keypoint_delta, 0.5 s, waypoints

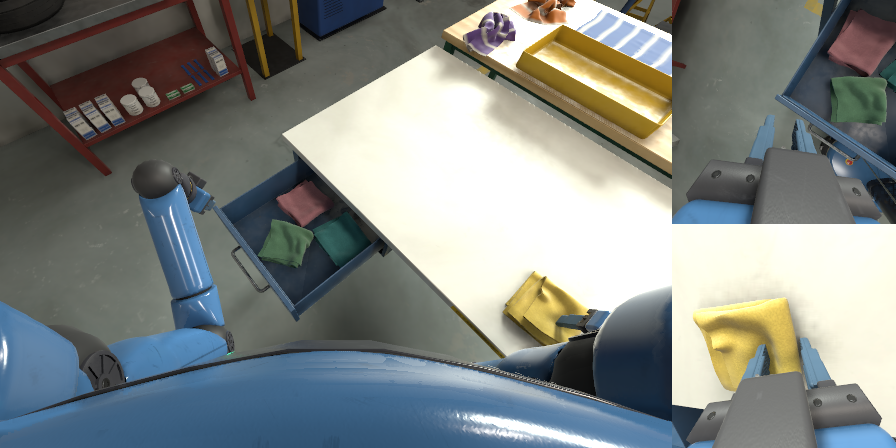R 538 722 114, 0 97 26, 69 19 -70, 45. L -336 653 416, -6 92 39, 86 25 -45, 28. Base. Head 0 62. Camera 1544, 0 88 47, 100 0 0

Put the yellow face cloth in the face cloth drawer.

R494501507525507474477494523 L500500500 B500500500
